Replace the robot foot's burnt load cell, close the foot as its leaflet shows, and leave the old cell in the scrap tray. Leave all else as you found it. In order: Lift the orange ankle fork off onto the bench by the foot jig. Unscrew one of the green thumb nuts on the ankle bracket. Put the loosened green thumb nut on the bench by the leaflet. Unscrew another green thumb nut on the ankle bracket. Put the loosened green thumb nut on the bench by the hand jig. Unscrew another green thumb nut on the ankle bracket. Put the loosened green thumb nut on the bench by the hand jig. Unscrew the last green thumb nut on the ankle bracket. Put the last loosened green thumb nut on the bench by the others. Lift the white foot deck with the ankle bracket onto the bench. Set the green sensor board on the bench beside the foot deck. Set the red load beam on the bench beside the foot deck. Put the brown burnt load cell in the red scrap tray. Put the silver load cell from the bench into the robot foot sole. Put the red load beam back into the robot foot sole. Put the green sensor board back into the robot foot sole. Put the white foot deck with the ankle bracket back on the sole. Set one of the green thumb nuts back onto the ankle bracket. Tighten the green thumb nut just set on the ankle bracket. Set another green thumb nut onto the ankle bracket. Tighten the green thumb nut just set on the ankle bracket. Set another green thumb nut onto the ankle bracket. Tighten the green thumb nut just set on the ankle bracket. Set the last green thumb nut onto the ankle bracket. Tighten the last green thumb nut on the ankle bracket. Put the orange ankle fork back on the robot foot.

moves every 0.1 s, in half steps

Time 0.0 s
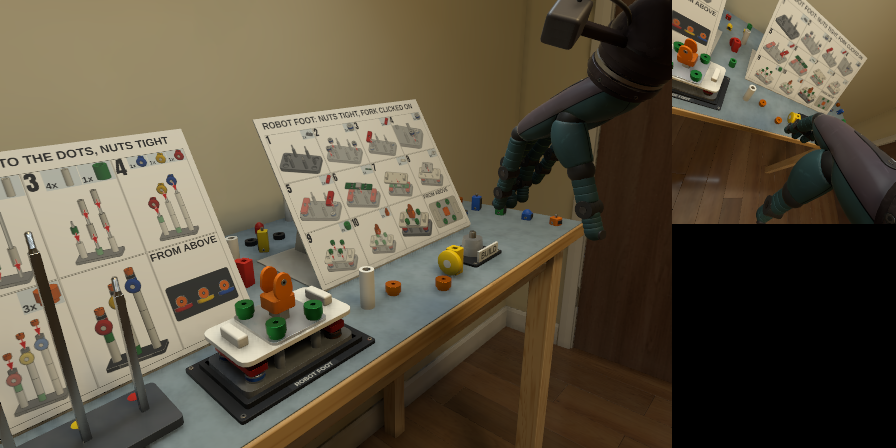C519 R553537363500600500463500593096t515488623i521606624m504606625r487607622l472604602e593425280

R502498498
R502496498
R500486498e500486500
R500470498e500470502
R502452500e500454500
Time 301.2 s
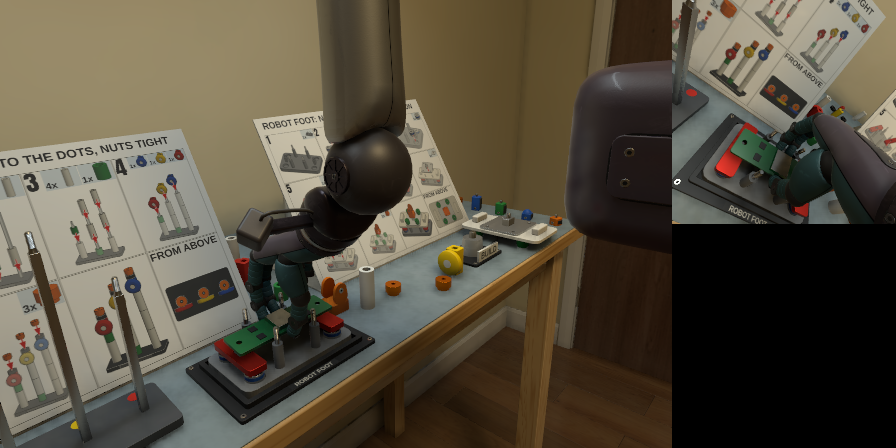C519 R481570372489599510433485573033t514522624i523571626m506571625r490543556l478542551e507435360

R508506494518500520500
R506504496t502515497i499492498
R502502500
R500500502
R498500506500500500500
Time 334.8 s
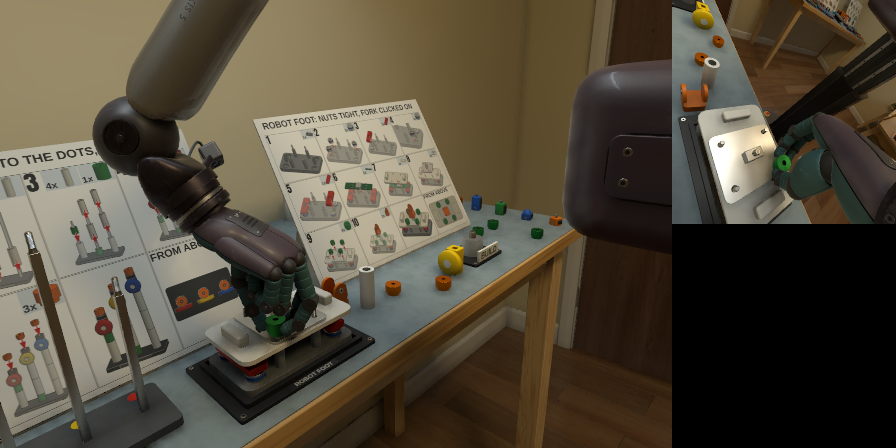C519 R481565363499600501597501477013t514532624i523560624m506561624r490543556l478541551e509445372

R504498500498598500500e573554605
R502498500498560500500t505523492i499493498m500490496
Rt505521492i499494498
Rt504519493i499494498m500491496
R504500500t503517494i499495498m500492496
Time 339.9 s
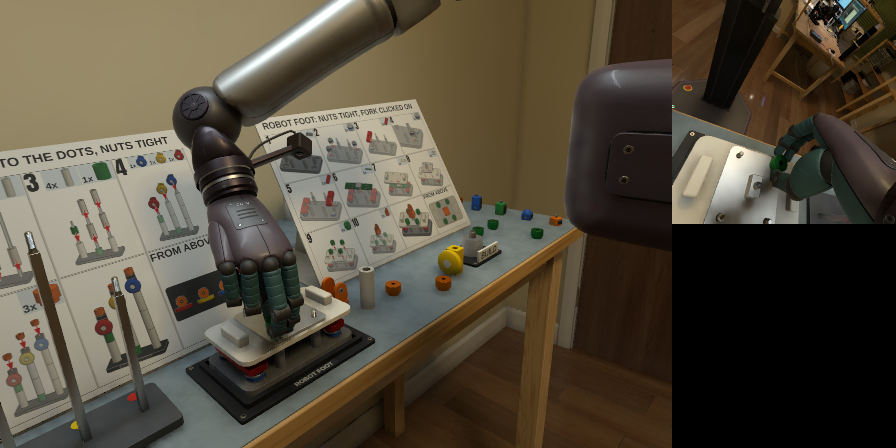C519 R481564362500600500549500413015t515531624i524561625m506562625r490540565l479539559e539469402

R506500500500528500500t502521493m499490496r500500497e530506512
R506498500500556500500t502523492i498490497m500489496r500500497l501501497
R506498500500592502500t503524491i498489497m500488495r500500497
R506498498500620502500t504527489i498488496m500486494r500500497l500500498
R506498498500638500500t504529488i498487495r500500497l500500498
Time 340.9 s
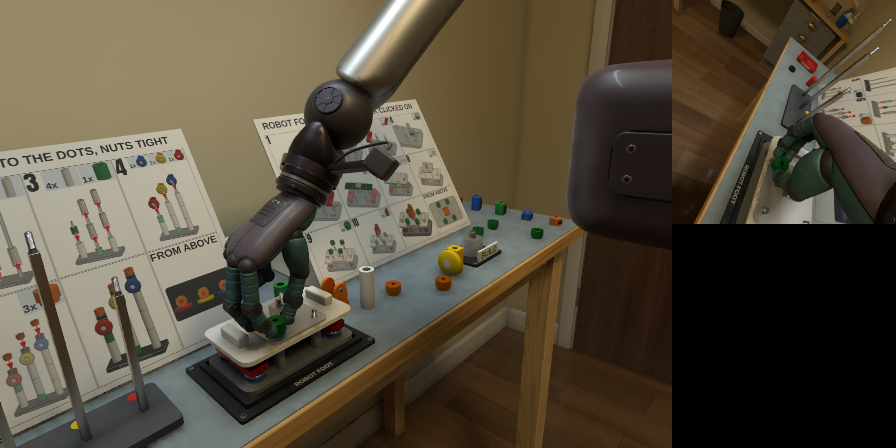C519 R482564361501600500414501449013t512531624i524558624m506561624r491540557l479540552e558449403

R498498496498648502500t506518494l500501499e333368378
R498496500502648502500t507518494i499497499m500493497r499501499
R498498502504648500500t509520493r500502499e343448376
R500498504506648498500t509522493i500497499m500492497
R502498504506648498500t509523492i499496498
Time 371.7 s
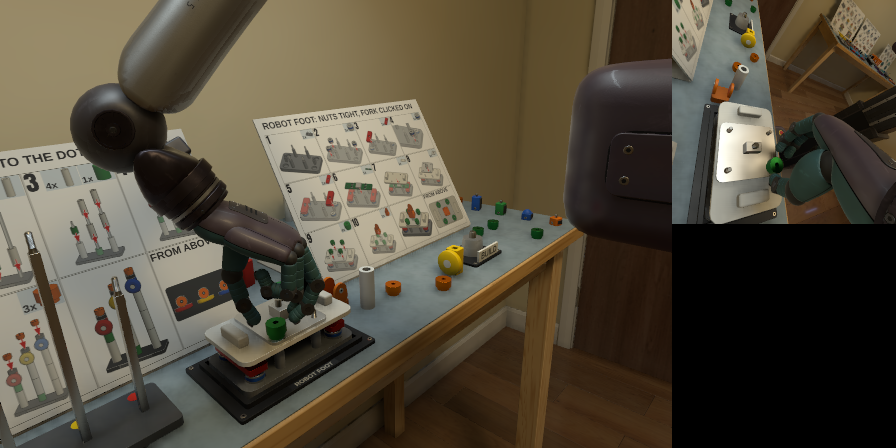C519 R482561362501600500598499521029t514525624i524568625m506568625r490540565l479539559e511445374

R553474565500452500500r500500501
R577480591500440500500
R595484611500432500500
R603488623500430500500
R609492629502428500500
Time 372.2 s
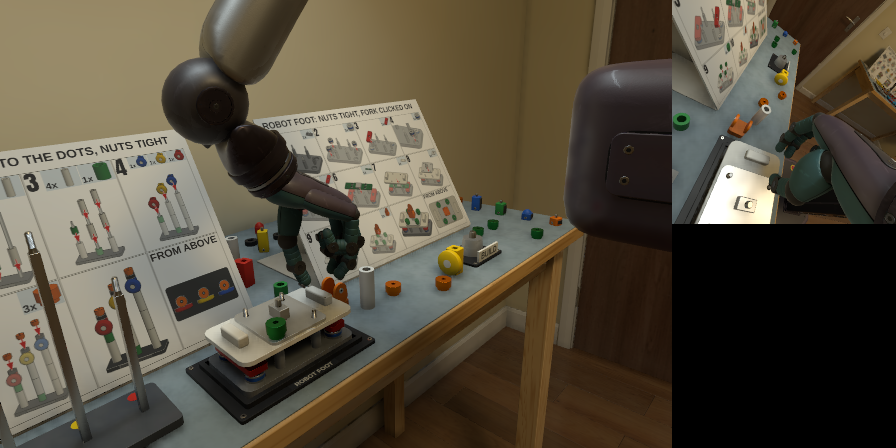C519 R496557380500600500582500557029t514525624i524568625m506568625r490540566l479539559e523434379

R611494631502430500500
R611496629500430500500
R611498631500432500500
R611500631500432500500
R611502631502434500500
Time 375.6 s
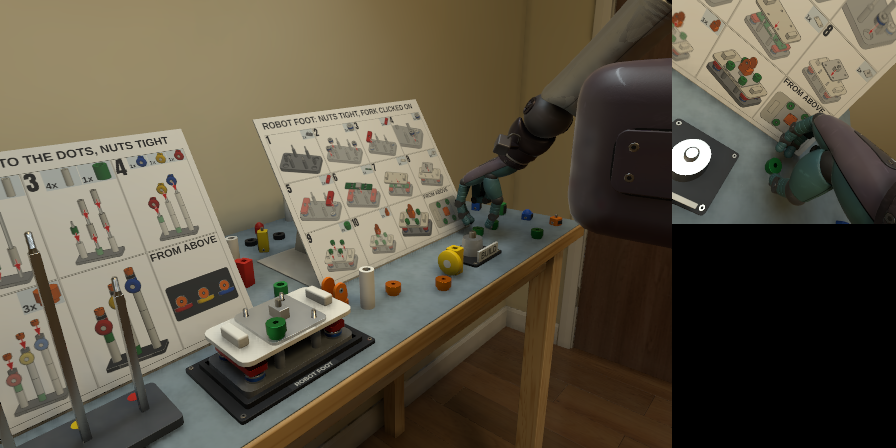C519 R569576469500600500432500573029t514525624i524568625m506568625r490540566l479539559e620463394

R500532496
R500522496
hold
hold
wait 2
Rt501504500i500497500m500495500
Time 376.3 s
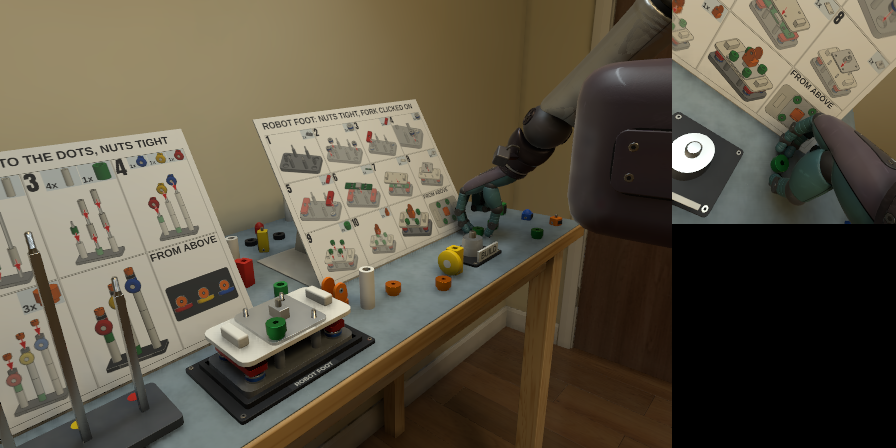C519 R569579469500600500432500573029t514525624i524568625m506568625r490540566l479539559e620466394

hold
Ri500497500
Rt500503500i500497500m500496500
Ri500497500
Rt500503500i500496500
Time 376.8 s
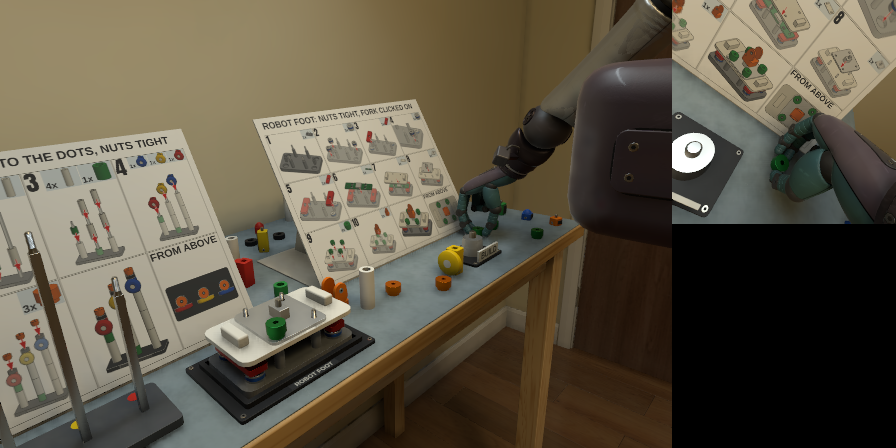C519 R569579469500600500432500573019t515529624i524564625m506562625r490540566l479539559e620466394

Rt500504499i500499500m500497499
Rt501517495i499494498m499491496r500501498l500501498
Rt503529488i498488495m499486493r500500497l501500497
Rt503531487i498486495m499484492l501501497
R500494498t503530487i498485495m499482492r500500497l501501498
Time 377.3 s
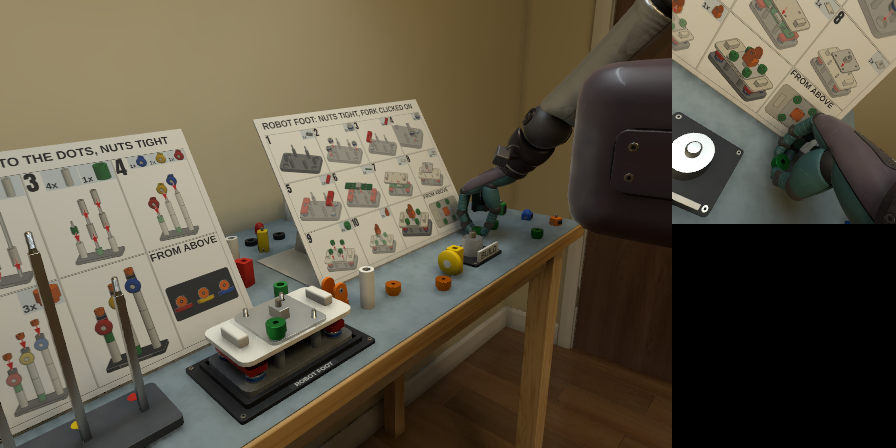C519 R569579469500600500432500573013t516533623i523561624m506562625r491540563l479539557e620466394

R500484498r500500497l500500498
R500462496500494500500l500500498
R498436496500484500500t502525490i497487495m501488494r499500497l500500498
R492412486500464500500t500520493i497489496m502491496l500501498e518458480
R480398472500442500500t499515495i498491497m502493497r500501497l500501498
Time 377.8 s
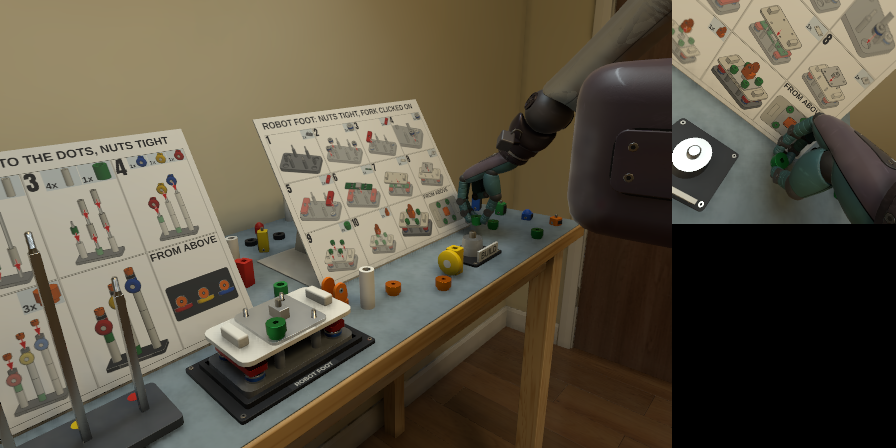C519 R569571468500600500427500568012t517534623i524562625m505559624r490540559l479540554e621461393

R461400446500420500500t499512496i498493498m501495498l500501498
R435414415500404500500t498509497i498495498m501496498r500501498l500501498
R417432391500396500500t498507498m501497499
R403452373498396500500i498494498m501496498r499501499
R397466365498400500500t500512496i498492497m500494497
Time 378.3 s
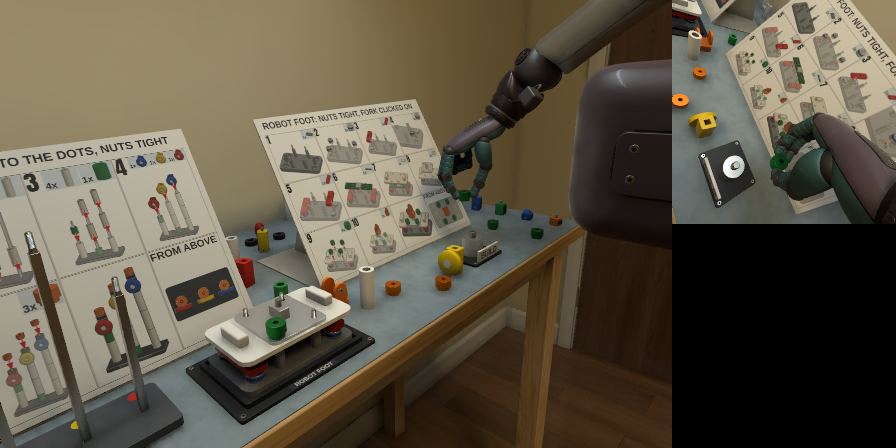C519 R556555453501600501401500512014t515532624i524562625m506560625r490541557l478542551e624456390

R394476359498404500500t501516495i498491497m500493497r500502499
R394482357498408500500t502518494i499490497
R392488357498412500500t503520493i499489497m499492497e450500531
R392490357498414500500t503521492m499491496
R392494357498416502500t503519493
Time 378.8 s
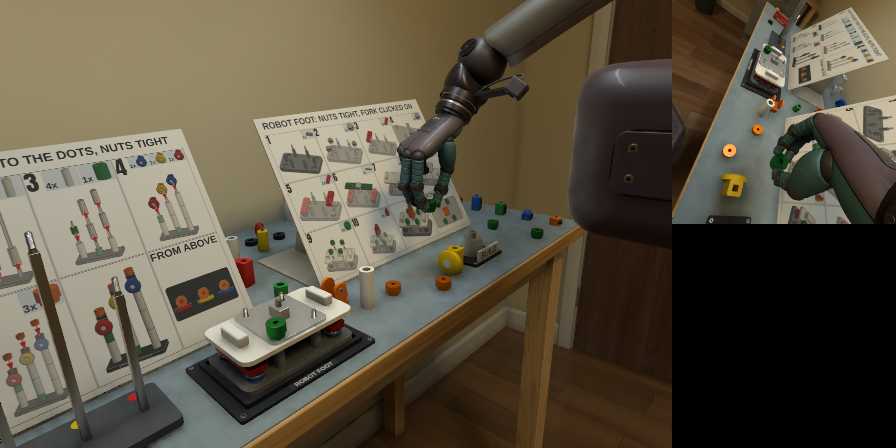C519 R534552425500600501413501450013t514533623i524562625m506559625r490543556l478542551e615455395

R394496357498416500500t503517494i497490496m500492496
R394498357498414500500t502515495
R394500357500412500500t502514495i498490496m500493497
R394502359500410500500t502515495e362520540
R394506359500404500500t502518494
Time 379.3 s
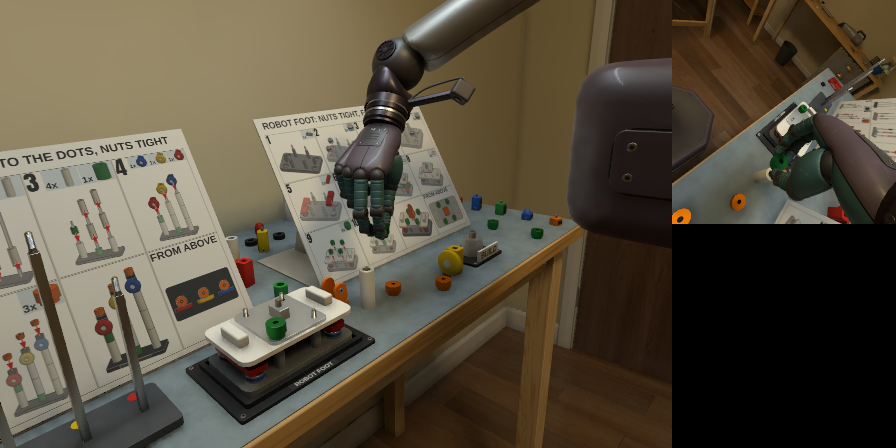C519 R512552397500600500457500410014t515532624i524562625m506559624r490543556l478542551e593456404

R396510361500396500500t502520493i498489496m500492497
R405518373498392500500
R421528393498390500500
R443538421498402500500
R467546452500424500500
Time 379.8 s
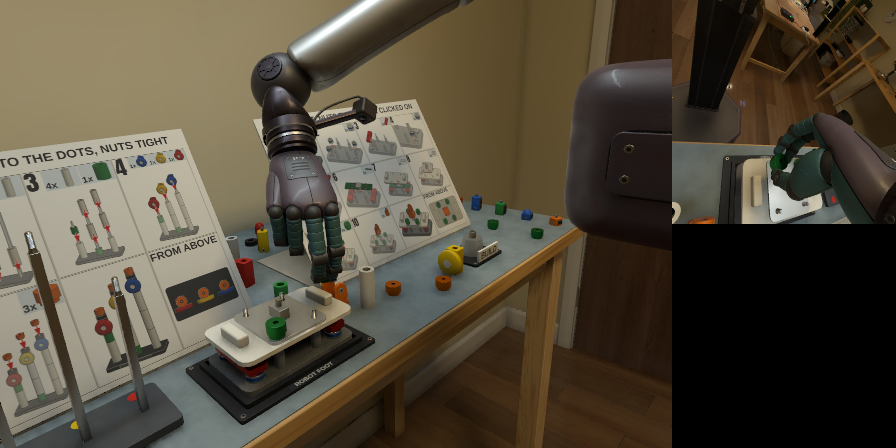C519 R493556374500600500529500404013t515532624i524562625m506559625r490543556l478542551e559463406

R486540476500452500500t502518494m499493497
R498526492
R502512498
Ri497490497m500493497
hold
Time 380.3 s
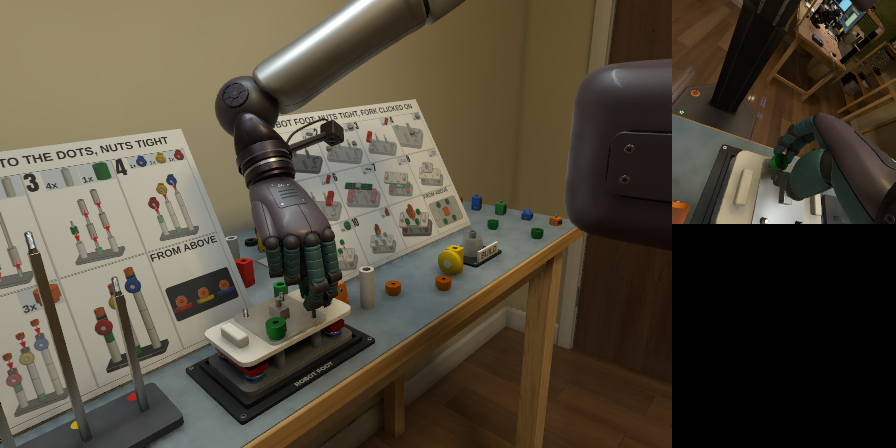C519 R491562371500600500548500412013t515532624i524562625m505559625r490543556l478542551e550466405

Rt503517494
hold
hold
hold
R504500500
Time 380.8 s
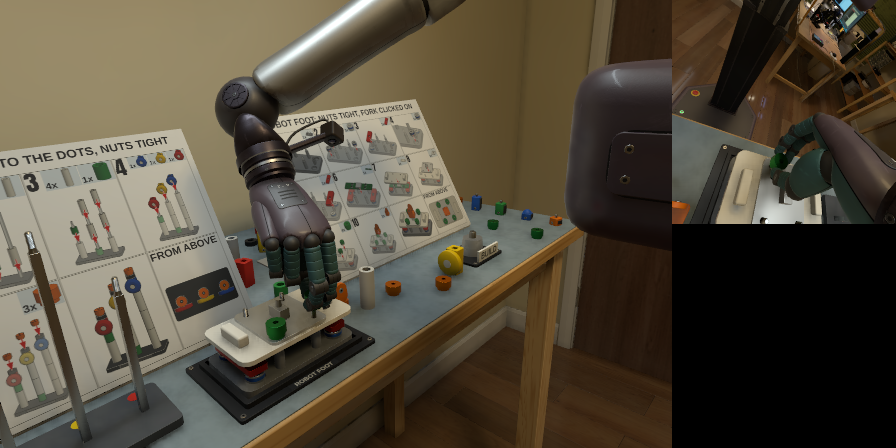C519 R491562371500600500548500412013t516532624i523563625m506559625r490543556l478542551e550466405

Re504508502
Rt500517494i499488496m500494497
hold
hold
hold
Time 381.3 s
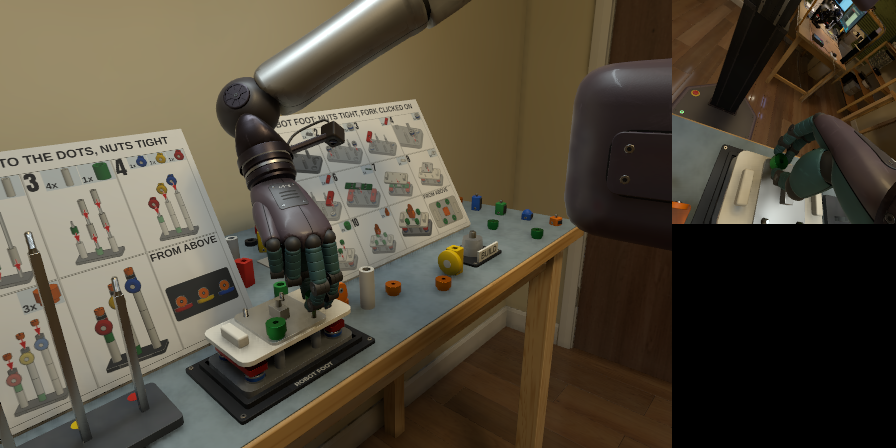C519 R491562371500600500548500412013t515533623i524562625m506559625r490543556l478542551e550467405

R500502500
R498504500502498502500
R496508500
R498510498
R500510498500500500500
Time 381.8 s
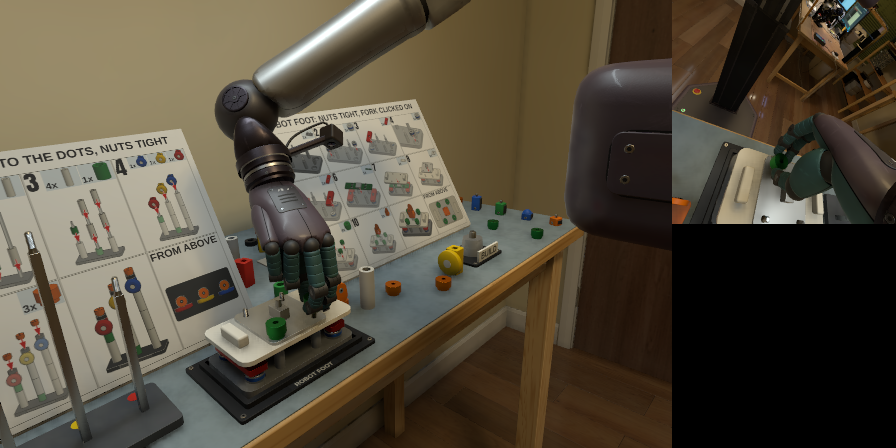C519 R491563371500600500549500413013t515533623i524562625m506559625r490543556l478542551e550468405

R502508500500504500500
R504504500500522500500
R506502500500546500500
R506500500500582500500
R506498500500612502500e602486517
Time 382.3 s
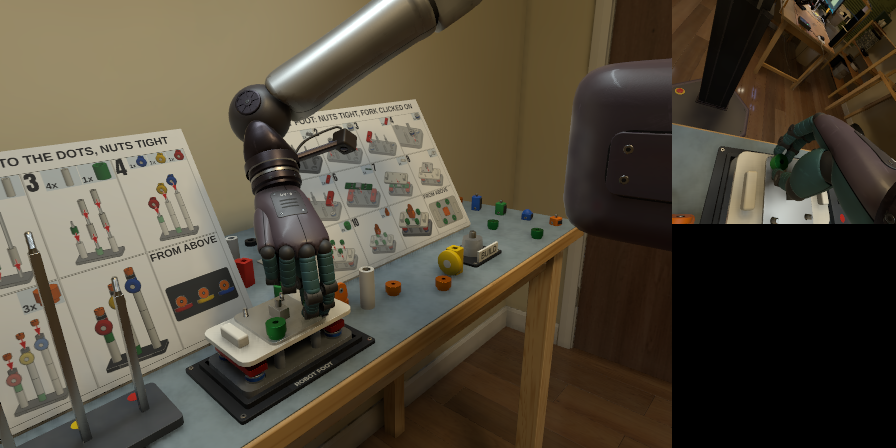C519 R491564371500600501529501404013t514532623i524562625m506559625r490543556l478542551e554468406

R504498498500634502500
R504498498498642502500t504517494
R502498496498646502500
R502498496498648502500t505519494
R500498494498648502500
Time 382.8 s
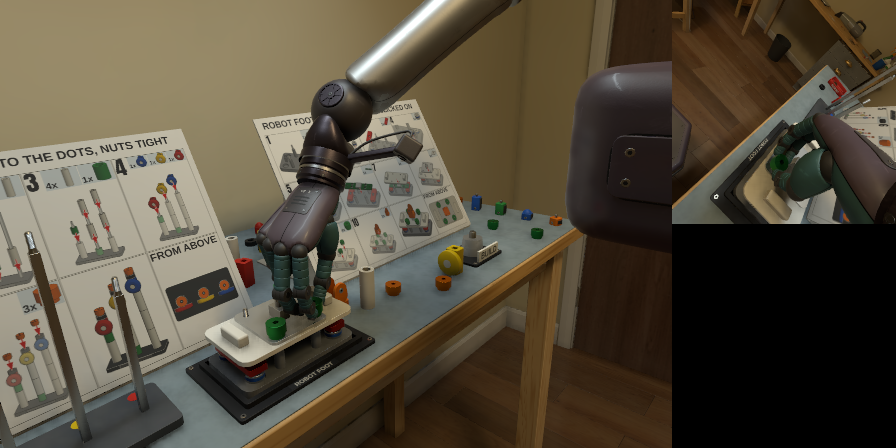C519 R491564371500600501439501421013t513532624i524561625m506559624r490543556l478542551e573458407

R500498492498648502500t505520493
R498498492498648502500
R498498494500648502500e325386414
R496496498502648502500t508520493i498494497m500495498
R498498500504648500500t507521494i499496499m500493497
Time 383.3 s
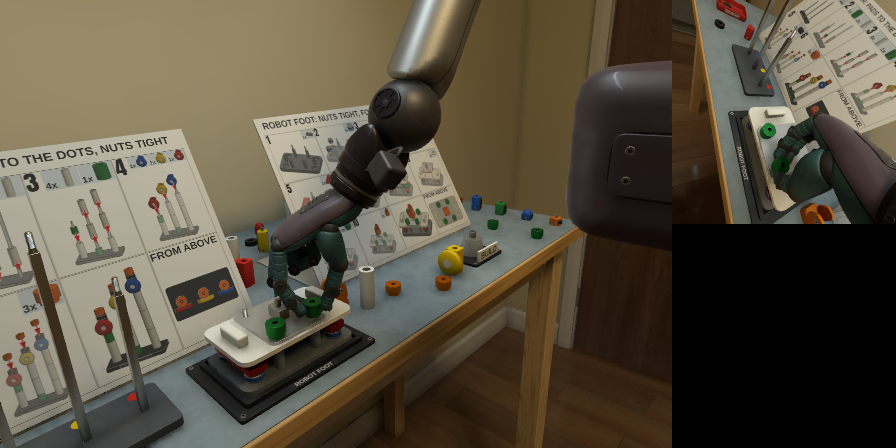C519 R490564371499600498401500512013t509529624i523558624m506558624r490543556l478542551e550434394

R500498502504648498500
R500500500504646498500e371508433
R500500500504646498500
R500500498502646498500t507519494m500494497e410530455
R498498498502646498500t507516496i499497499m500495498
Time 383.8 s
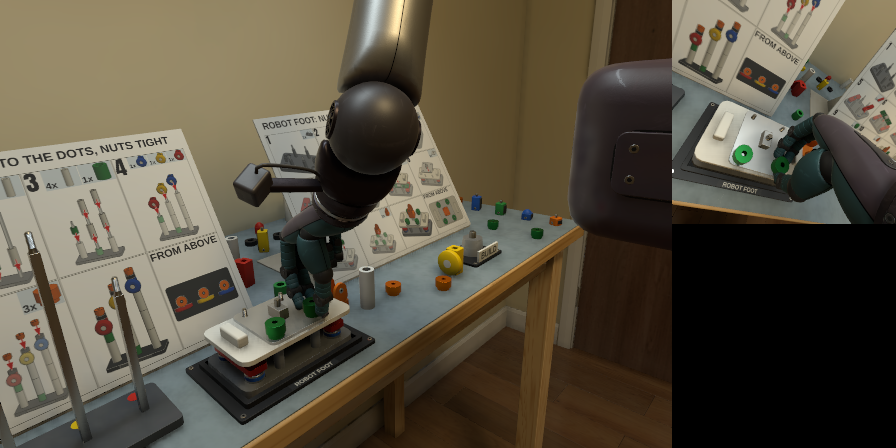C519 R490564372498600499458500591013t509530624i523558624m506558624r490543556l478542551e526435382

R498498498500648498500t507515496i499498499m500496498e448542481
R498500498500648498500t507514496
R498500498498648498500t507514497i500498499
R498500498498646498500t507515496i500496499m500494498
R498500498498646500500t508519494i499493497m500492496e500554528
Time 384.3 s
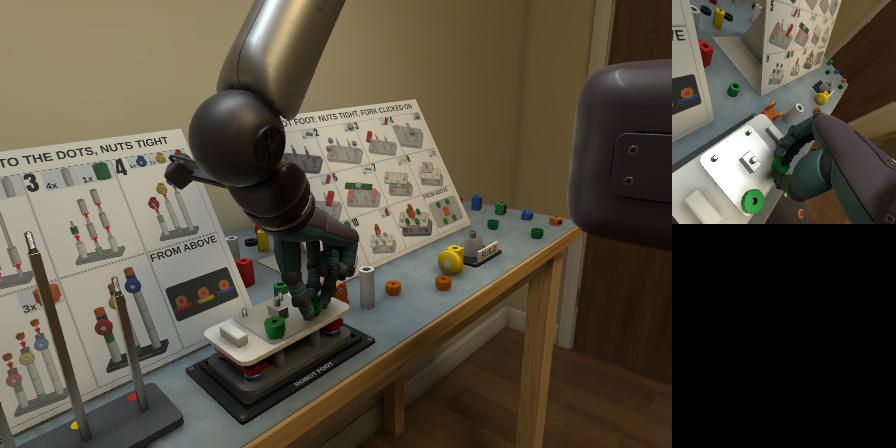C519 R491564372499600500556500583014t509531624i523559624m506559624r490543556l478542551e519443381

R500500500498648500500t508520494m500491496
R500500500498648500500t507519494
R500500500498648500500t507519494i499492497m500490496
R500498500500646500500t507521493i499491497m499489495
R500498500500634500500t507520493
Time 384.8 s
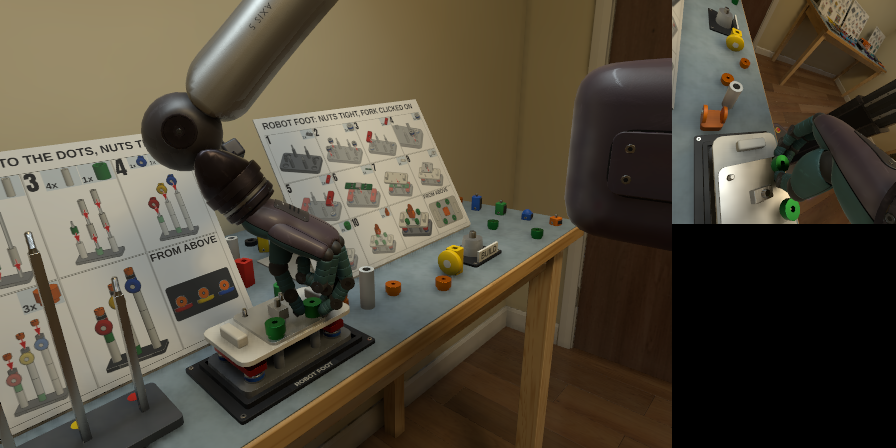C519 R491565371500600500600500496013t510532623i524560624m506560624r490543556l478542551e523452389

R498498500500614502500
R498498498498578502500
Rt506518494m500490496
hold
Rt504517495
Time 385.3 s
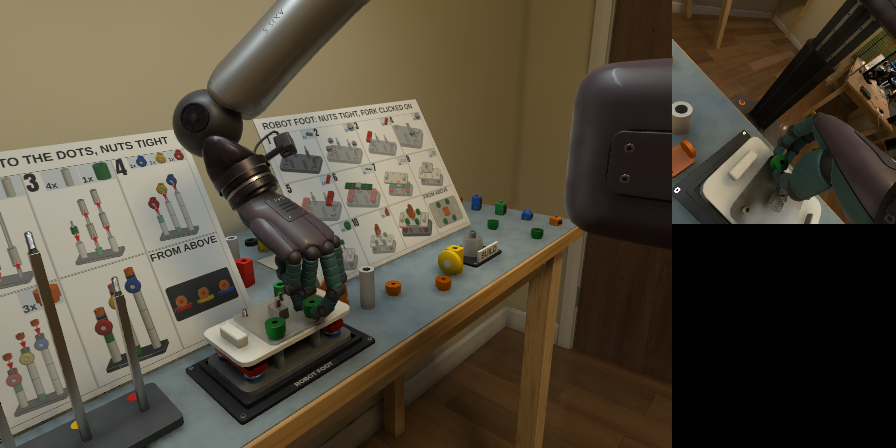C519 R491565371500600500585500447013t513532623i524561625m505559624r490543556l478542551e530455394

hold
Rt502516495m501492496
R500498500500498500500t501508497i499495498m500496498
R500496500500494500500t500500499i500500501m499500500
R500494500500478500500t500498500i500502500m499502500
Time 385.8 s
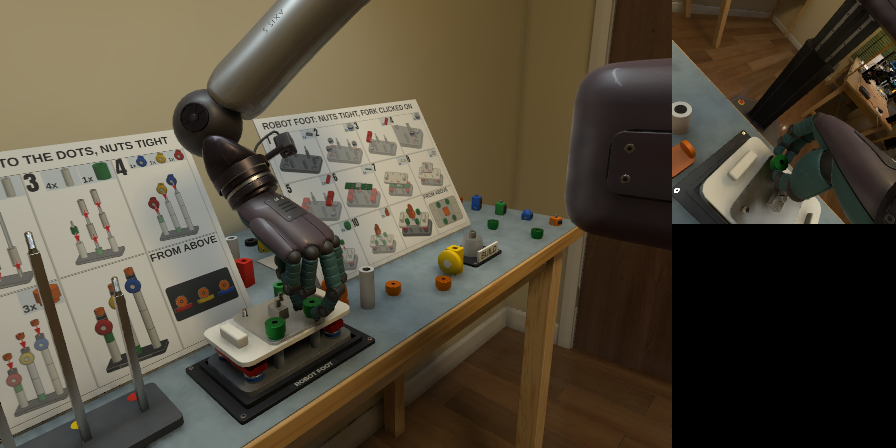C519 R491564371500600500585500448016t513531623i525562625m505560625r490543556l478542551e530455394

R502488500500454502500t500496500i500504500m500504500
R502488500502422502500t501494501i500506500m501507500r500499502l500499501
R502490500502388500500i499506500m501508500r500500504l501497503
R502494500502364500500t502497500i499503500r500499504l501498505
R502496498502352498500t501499500m501502500r500498506l500499503
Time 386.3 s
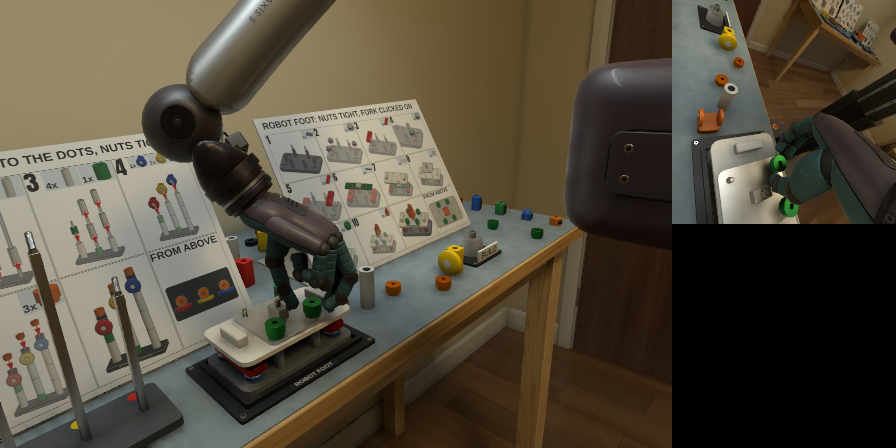C519 R491563371499600500599501511029t514525624i524569625m506569625r490542560l479539555e523451389

R502496498502346498500t501500500r500498505l500500502
R502498498502344498500r500499504l500500502
R502496500502344500500
R502496500500344500500r500500502
R504496498500344500500l500500502e520448484
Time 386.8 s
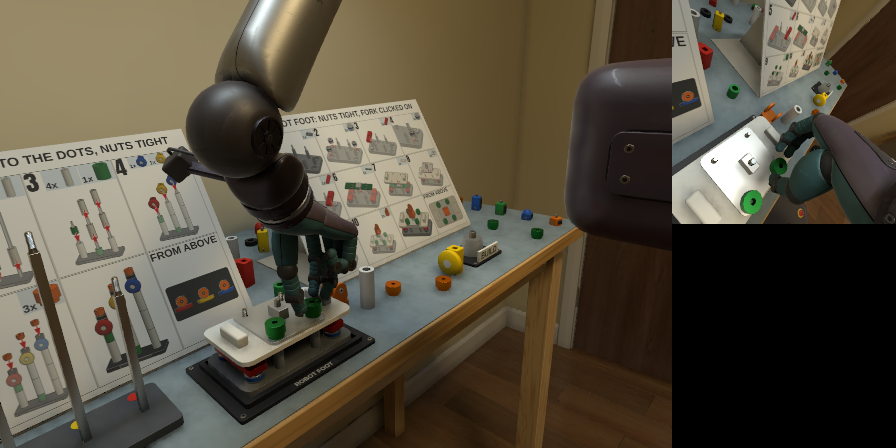C519 R490563372499600500537500593029t515525624i524569625m507569625r490540565l478539557e520441381

R504498496500344498500
R506498494502344500500e548458513
R506498494500344500500l501500501
R506498494500344500500e586468541
R508498494500344500500
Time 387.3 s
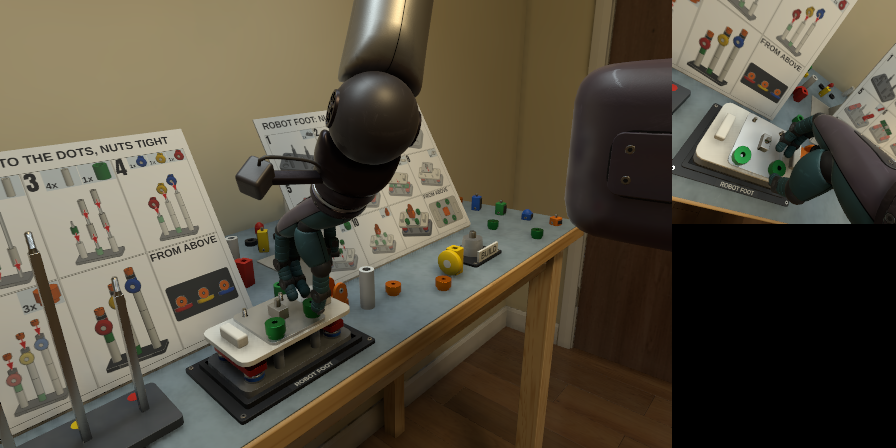C519 R490562372500600500435500576029t515525624i524569625m507569625r490540566l479539559e529432383

R508498494500344500500l500500501
R510498494500344500500e647508574
R512500496500346500500
R514500502500350500500
R514500508502354500500
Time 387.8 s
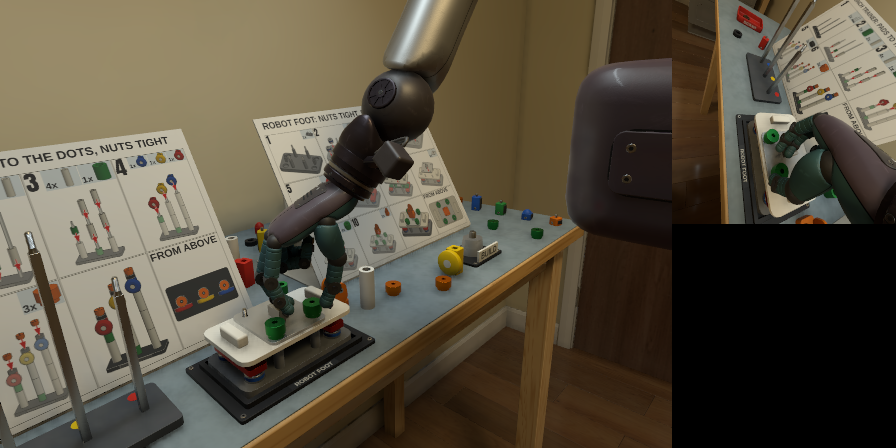C519 R490562369500600499402500479029t515525624i524569625m507568625r490540566l479539560e556435396

R514500516502358500500e659662578
R510498518502358502500e601664557
R506496516500356502500
R504496508498350502500
R502498502498348500500
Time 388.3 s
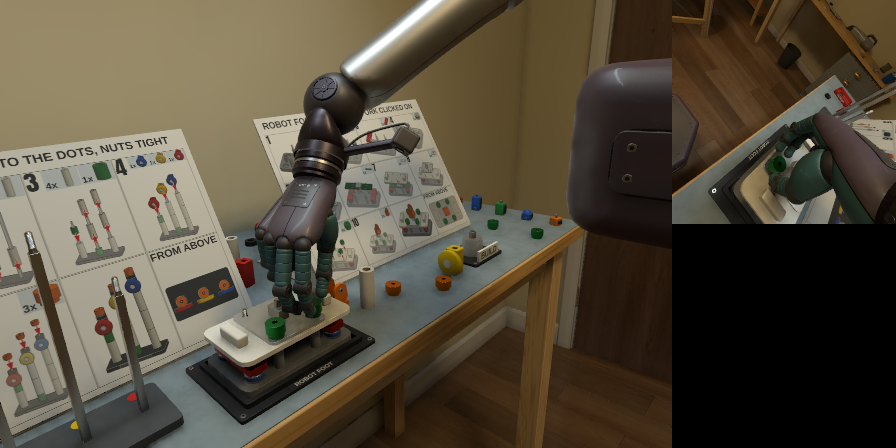C519 R491563371499600502466501406029t515525624i524569625m507568625r490540566l479539560e573462407

R502502500498348498500
R502504498498362498500e380536487
R502506498498382496500
R502504498498422496500
hold
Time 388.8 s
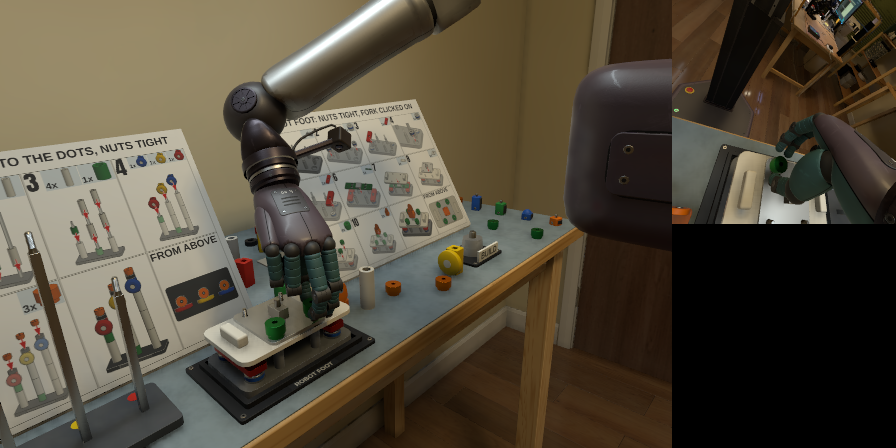C519 R491564371499600500546501411029t515525624i524569625m507568625r490540566l479539560e553469406

R502500500
R502500500
hold
hold
Rt500504500i500496500m500496500
hold
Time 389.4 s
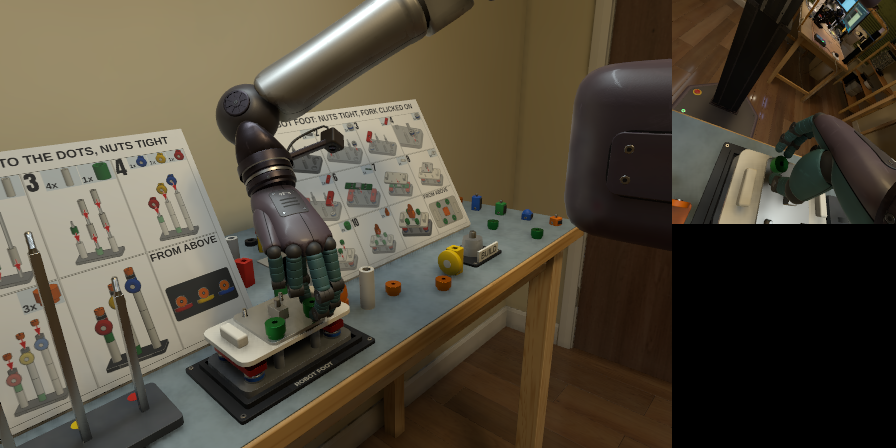C519 R491564371500600500549500413025t515527624i524567625m507567625r490540566l479539560e550470405

Rt500504500m500496500
Rt500504500i500496500m500496500
Rt500504500m500496500
Rt500499500i500496500
Rt501509497i500498499m499497498r500500499l500500499
Rt502522492i499492497m499491496r500500497l500500497
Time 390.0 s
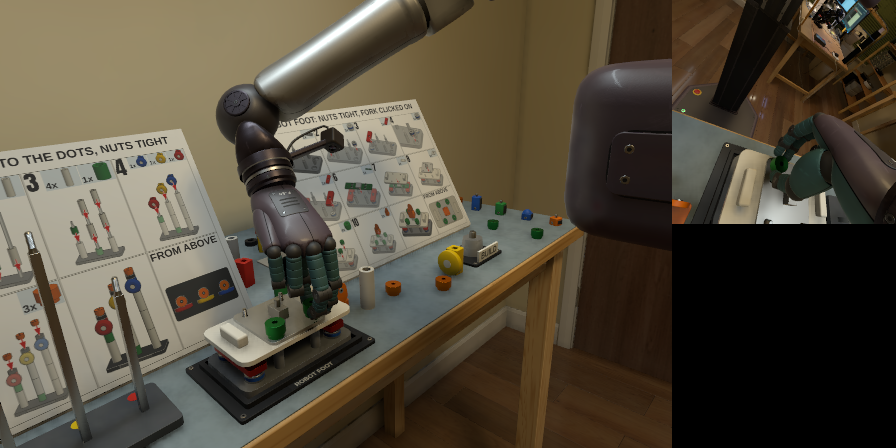C519 R491564371500600500549500413017t515529624i524561625m506562625r490540566l479539560e550470405

Rt504533486i498487495m499486493l501500497
Rr500500497
R504498498500514502500t503531487i498487495m499484493r500500497l501501497
R504498498500534502500t501523492i498491497m500487495
R506498498500568500500t501522492m500488495r500500497e566500515
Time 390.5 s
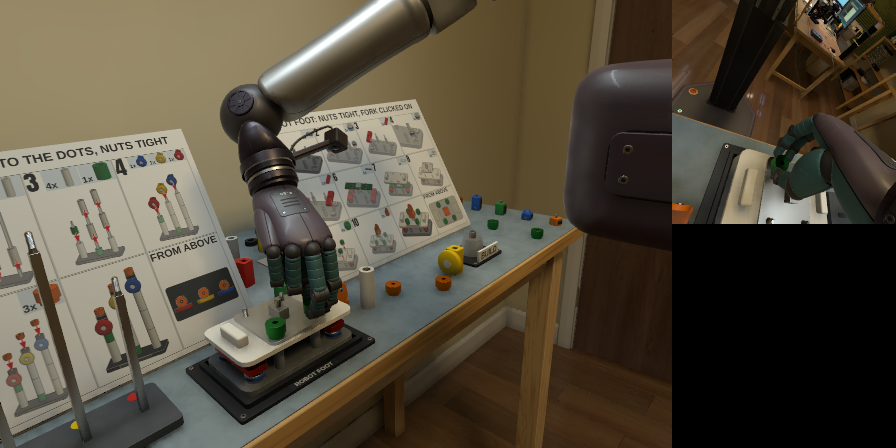C519 R491564371500600500543500410013t516533624i524560624m505562625r490540561l479540555e552469406

R506498498500600500500r500500497l500500498
R506498498500626500500i499492497m499489495l500500498
R504498498500640500500t502521492i499493497r500501497l500500498
R502498496498646502500t502518494i499494498m499490496l500501498
R502498496498648502500t502517494i499495498
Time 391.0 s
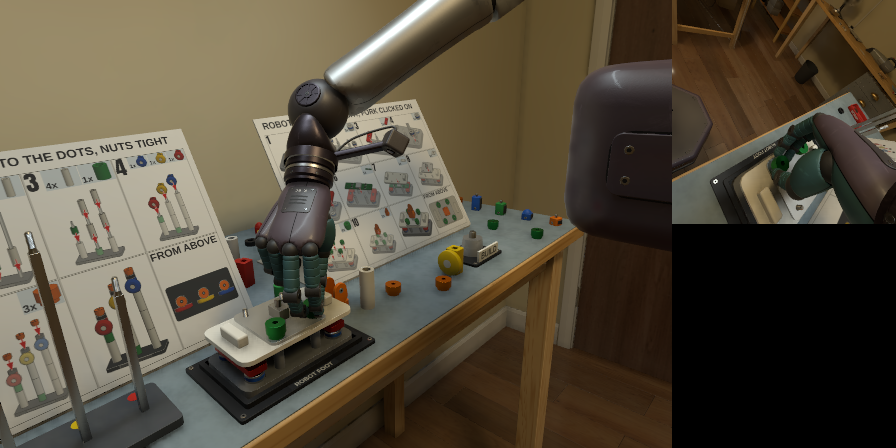C519 R492564371501600501464501407014t514532624i523560624m506562625r491541557l479540552e571464408

R500500496498646502500t502518494i499494498r499501499
R500500494498644502500l500501499
R498500492498644502500t503521493i499493498m500488495r499501499
R498498496500644502500t503522492i499493498r500502499e319358410
R496496500502646502500
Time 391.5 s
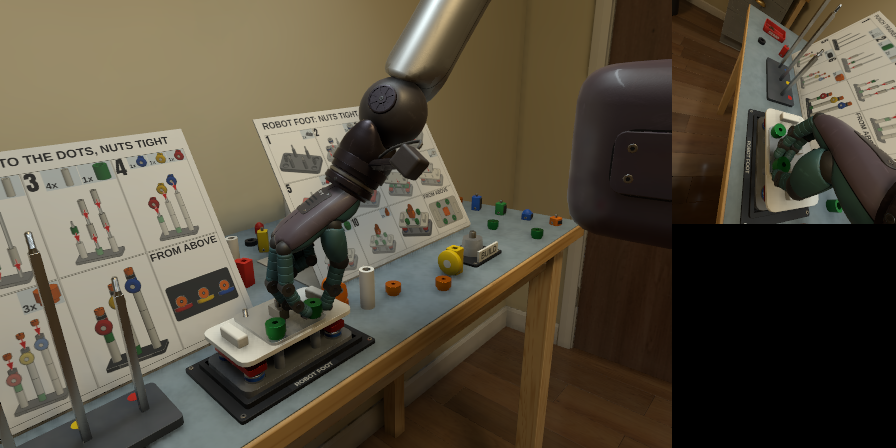C519 R491564370501600498402500481013t512531624i523557624m506561624r490542556l478542551e560438399

R498496504504648500500t506523492i499497499m500490496
R500498506506648500500t506521492i499498499e341476412
R502498506506648498500t506520493m500491496
R502498504506648498500t505519494e383512431
R502498504504648496500
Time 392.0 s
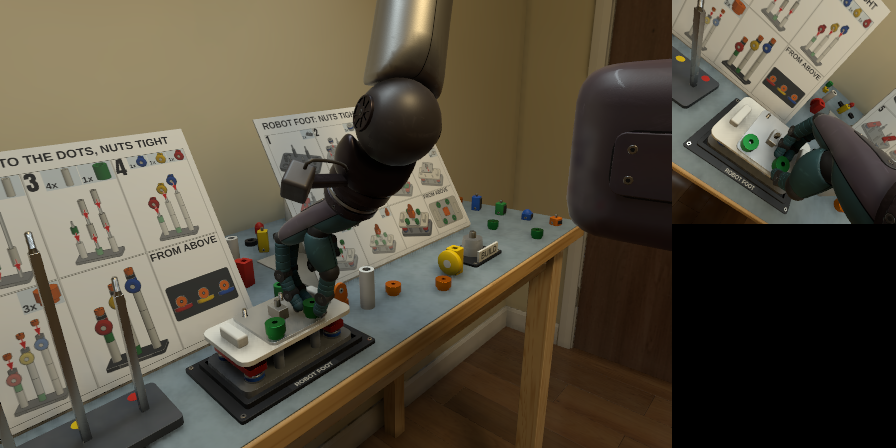C519 R491564371499600498433500574014t515532624i523559624m506561625r490543556l478542551e530432383

R502498502502648496500t502521493i499495498
R504498502502646498500e442534471
R504498500502648498500
R504500500500648498500
R504498500498648498500
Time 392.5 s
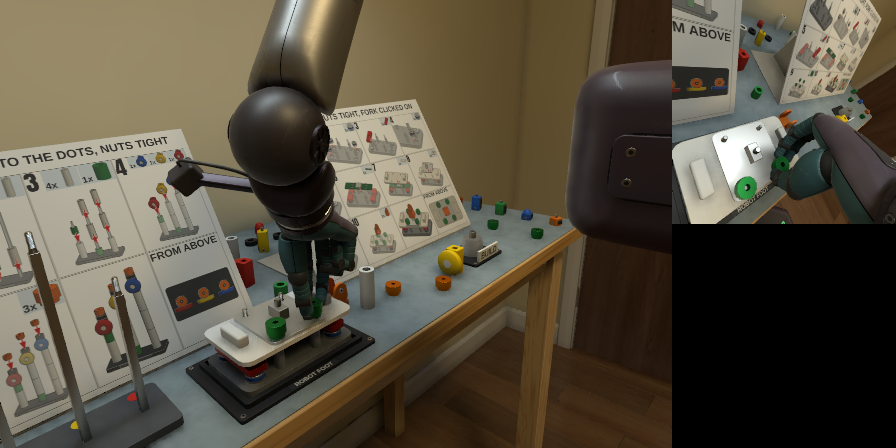C519 R491564372499600501528500596013t515531624i523558624m506561624r490543556l478542551e518438378

R504498500498648498500
R504498500498648498500
R504498500498648500500
R504498498498646500500
R506500498498646500500
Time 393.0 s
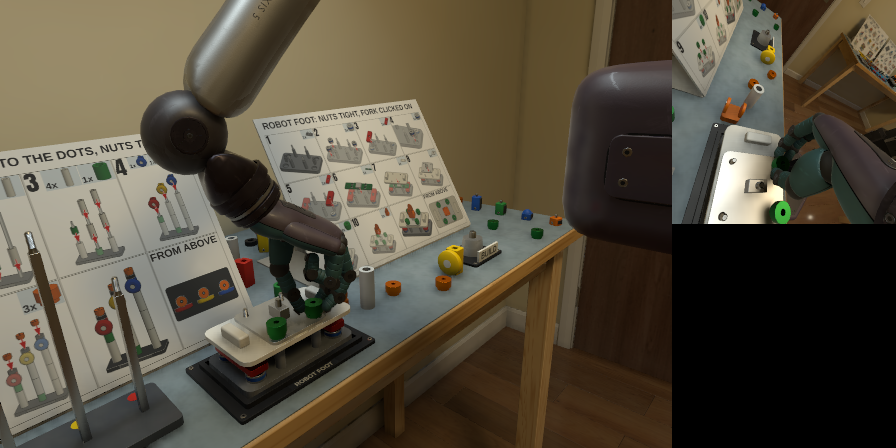C519 R491564372499600501597501526013t515532624i523559624m506562625r490543556l478542551e519447384

R504500496498640500500
R502498496498626500500t501520493m500490496
R500498496498596500500
R500498496498558500500
Rt499513496i500497500m500492497
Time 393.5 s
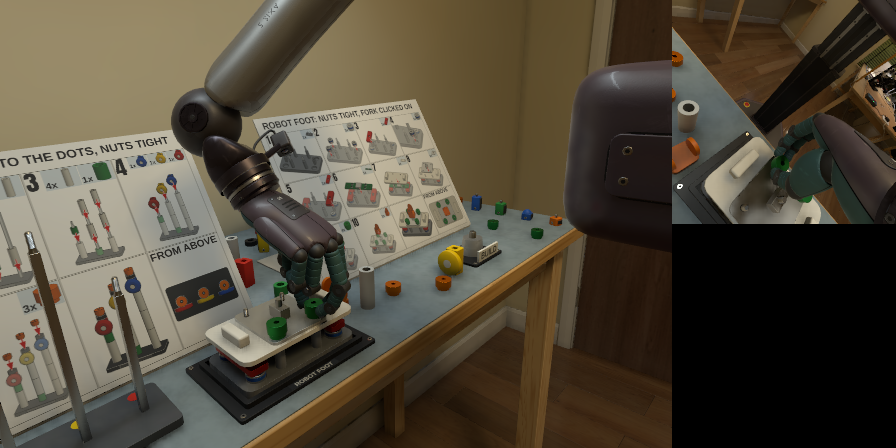C519 R492564372500600500586500450013t516532624i523560624m506562625r490543556l478542551e528451392

R500498496500510500500t499515495i500496499
Rt500517494i499495499m499490496
Rt500518494i499494498
Rt500517494i499495498
Rt499513496i499496499m500493497
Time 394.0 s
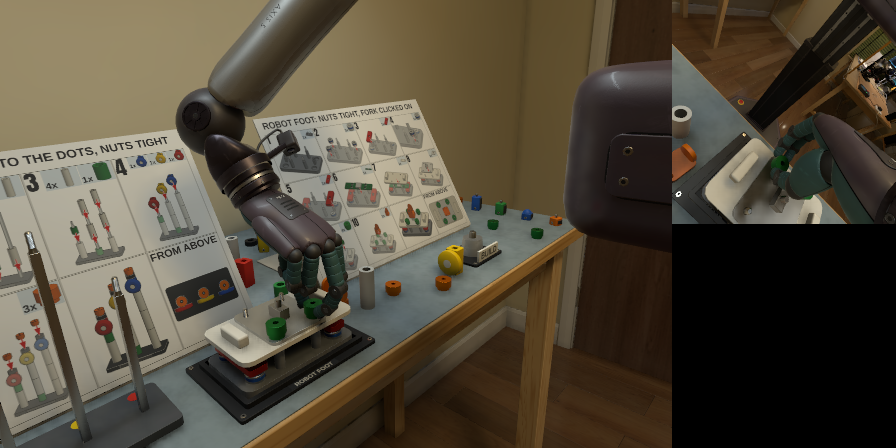C519 R491564371500600500584500446014t516532624i523560624m506562625r490543556l478542551e528451392

R502498496500496502500t500504499i500499500m500498499
R502496496500488502500t500499500i500501500m500501500
R500492498498464500500t500497500i500503500m500503500
R500488498500436500500t500496500i500506500m500505500
R500488498500402500500t499495499i500507500m500506500r500498504l500498504
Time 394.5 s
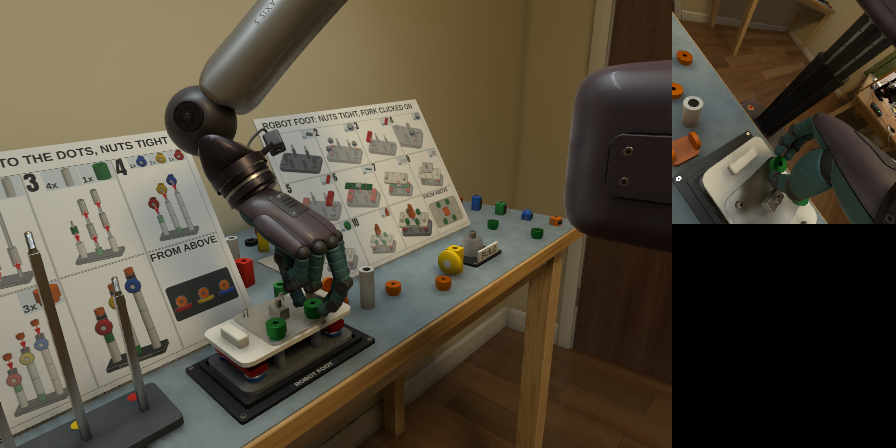C519 R491563371500600500594500465022t516528624i523564625m506566625r490543556l478542551e526451391

R502492500500374500500t499496500i500505501r500499503l500499503
R502496500500356500500r500498507l501498506
R500496500502348500500t499499500r500499504l500500504
R500498500502344500500i500501500r500500504
R500496500502344500500r500500502l500500502
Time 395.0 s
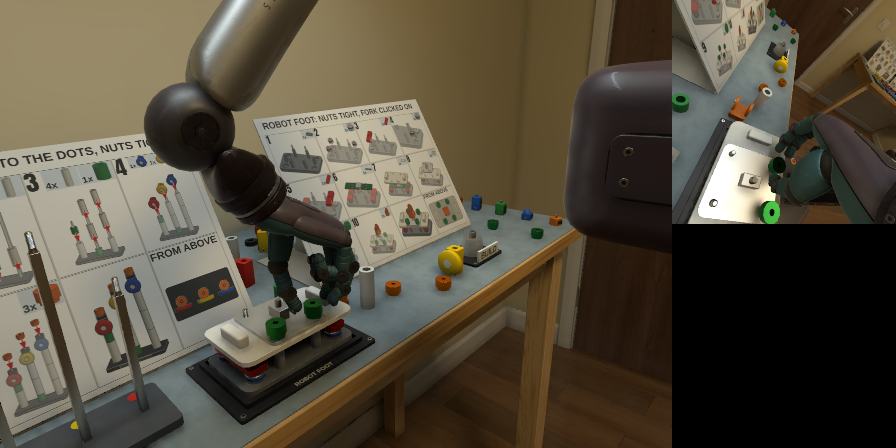C519 R491563371500600500580501560029t515525624i523568626m506569625r490541563l478540557e519444382

R502498498502344500500r500500502e500452472
R502498498502344500500m501500500r500500502
R502498496500342500500r500500502l500500501
R502498496500342500500r500499501e536454502
R504498496500346500500r500499501
